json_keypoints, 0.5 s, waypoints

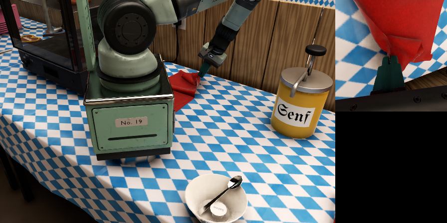R 299 355 48, -29 28 -92, -72 56 40, 2. Camera -2 -694 573, 12 82 -55, 99 -14 0
{"arm": {"points": [333.8, 321.9, 158.0, 306.8, 349.2, 43.7, 290.9, 361.5, 52.5]}}

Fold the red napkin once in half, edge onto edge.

{"arm": {"points": [359.8, 323.7, 129.7, 336.5, 347.3, 12.8, 312.0, 371.5, 28.8]}}
